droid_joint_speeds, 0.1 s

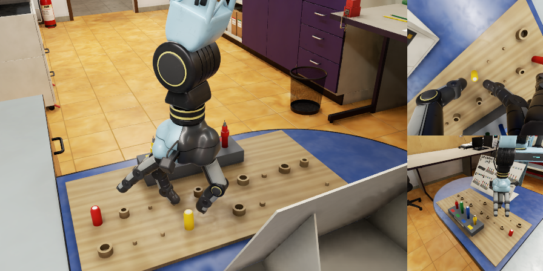R joints 21 39 7 122 -13 17 -11, 596 -133 83, 5 1 -100, 99 14 5, 34, tips 0 -30 176, 30 124 157, 0 27 178, -30 125 157. Torso joints 531. Camera 254 378 566, 44 -75 -49, -87 -49 -3

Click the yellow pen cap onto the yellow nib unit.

[-0.03, 0.08, -0.03, -0.02, -0.01, -0.06, 0.01, 0.78, 0.000, 0.000, 0.000, 0.000, 0.000, 0.000, 0.000, 0.000, 0.000, 0.000, 0.000, 0.000, -0.001]
